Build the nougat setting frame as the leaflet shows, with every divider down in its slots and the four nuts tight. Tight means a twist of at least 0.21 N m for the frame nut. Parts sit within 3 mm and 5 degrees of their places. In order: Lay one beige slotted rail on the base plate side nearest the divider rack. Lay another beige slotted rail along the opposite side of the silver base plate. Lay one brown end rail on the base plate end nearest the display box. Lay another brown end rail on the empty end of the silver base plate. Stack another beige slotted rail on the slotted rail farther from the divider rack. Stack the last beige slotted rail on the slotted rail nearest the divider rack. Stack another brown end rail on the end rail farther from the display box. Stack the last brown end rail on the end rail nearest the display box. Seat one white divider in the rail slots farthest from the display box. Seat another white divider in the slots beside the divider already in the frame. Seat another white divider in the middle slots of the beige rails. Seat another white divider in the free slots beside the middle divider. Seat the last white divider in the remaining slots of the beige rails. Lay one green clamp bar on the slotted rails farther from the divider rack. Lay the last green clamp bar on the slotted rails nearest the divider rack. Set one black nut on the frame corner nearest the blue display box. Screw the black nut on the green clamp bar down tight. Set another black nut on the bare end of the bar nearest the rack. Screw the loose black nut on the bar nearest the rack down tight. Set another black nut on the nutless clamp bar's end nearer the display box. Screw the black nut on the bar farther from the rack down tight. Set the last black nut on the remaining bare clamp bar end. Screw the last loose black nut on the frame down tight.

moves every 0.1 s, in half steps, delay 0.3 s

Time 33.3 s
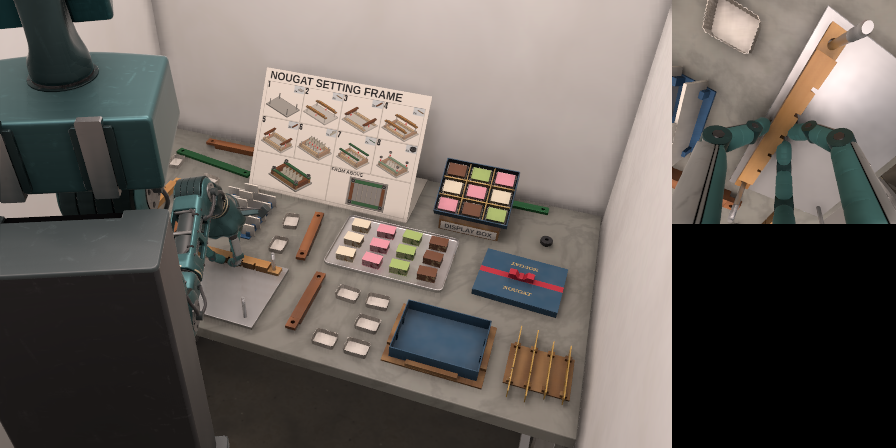C539 R440749523502600504465504407021t500473653i512507649m488507648e431706440

Rt500496500i505503501m495503501
Rt500494500i512507503m488507503
R500500502t500498499i515509503m485509503
Rt500500499i513508503m488507503
Rt500501500i505503502m495503502
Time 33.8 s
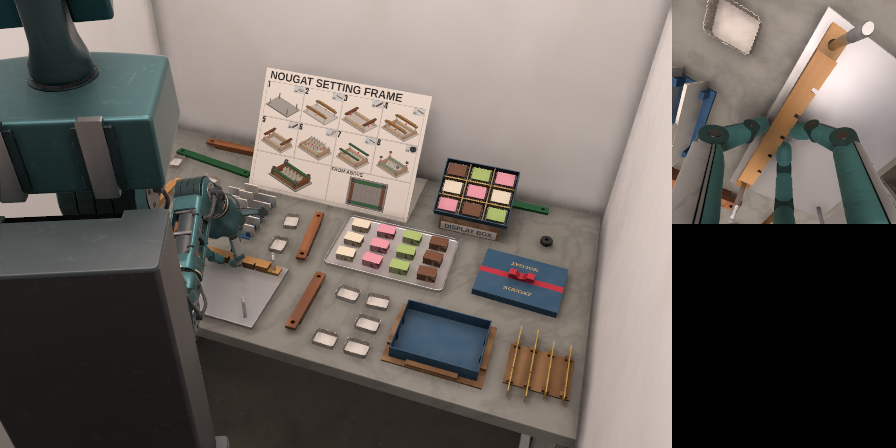C539 R440749523502600504465504407029t500469653i516509649m484509649e431706440

R500490500i500500501m500500501
R500476502i498499500
R495460503
R489448504
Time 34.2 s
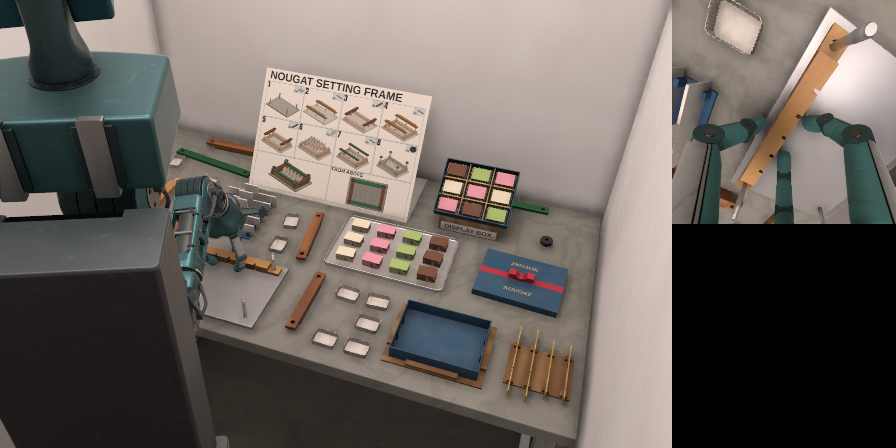C539 R440749524502600504465504407050t500468652i529517653m471517653e431705441

R477446503
R461452501
R445464500498500500500
R432476501
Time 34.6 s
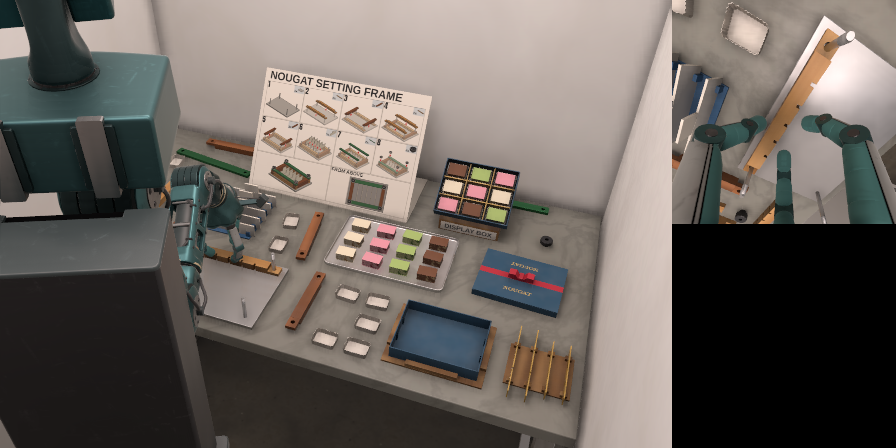C539 R439739524502600504465505407048t500468653i528516653m472516653e430704444

R416484501498500502500
R404488499
R400494498498502502500
R398502499498502502500
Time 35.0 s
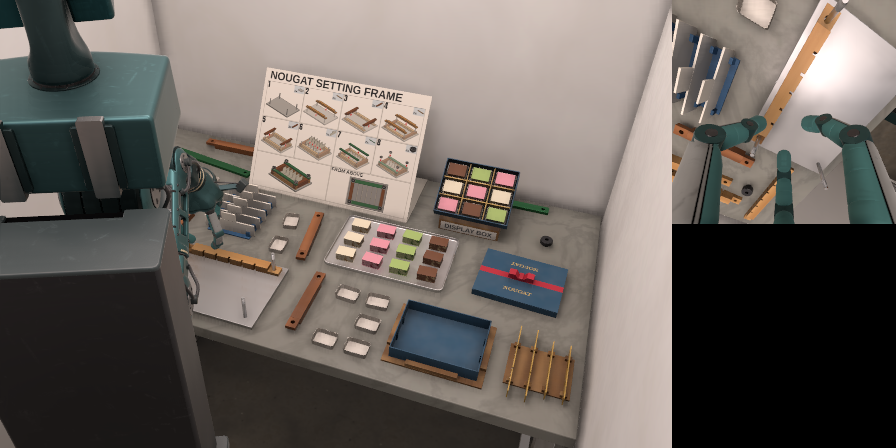C539 R426732524503600503465504407048t500468653i528516653m472516653e425703447

R398502499497502503500
R400500498
R408500498
R416502498498500502500
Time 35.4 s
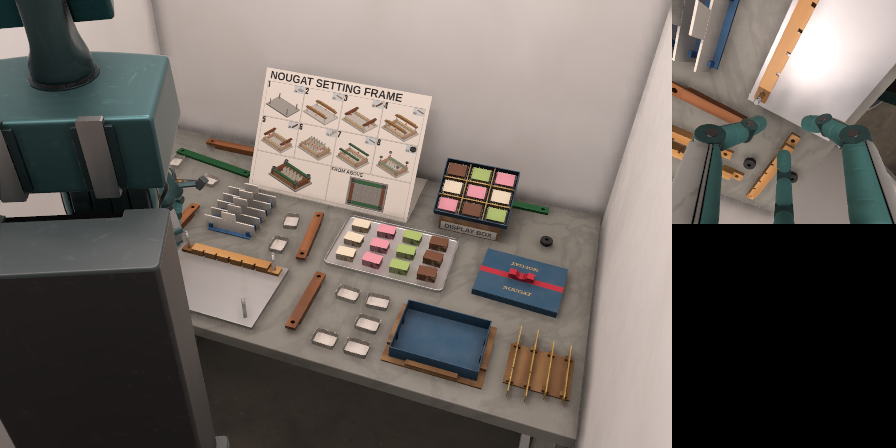C539 R404731524502600502464502407048t500468653i528516653m472516653e417701451

R429506498498502502500
R438510500
R447516500
R453524500
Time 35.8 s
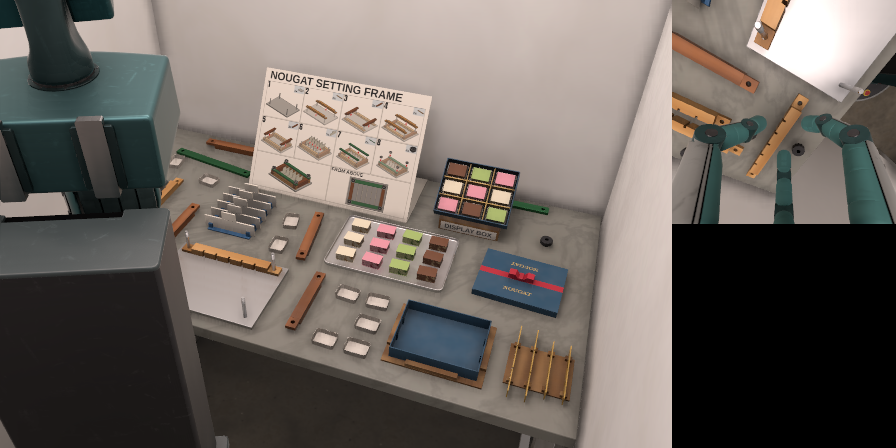C539 R385732524501600500463500407048t500468653i528516653m472516653e408697454

R467526501
R484526500
R496516501
hold
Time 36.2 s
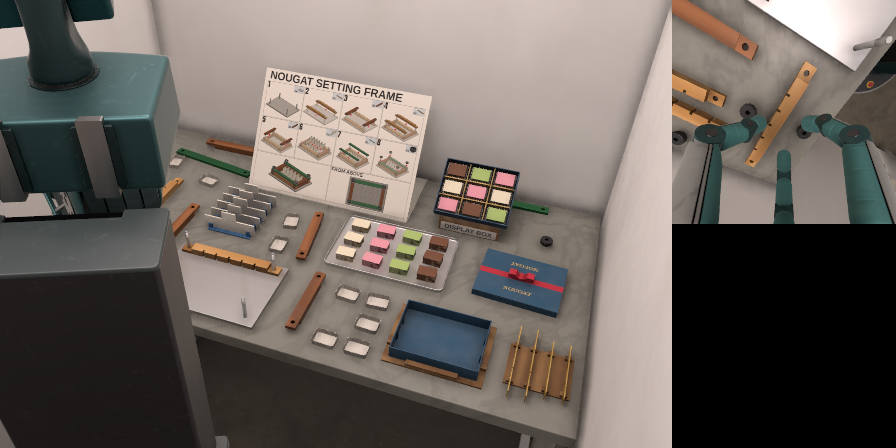C539 R374736524501600500462500407048t500468653i528516653m472516653e403695455

hold
hold
R500512500
R500526502
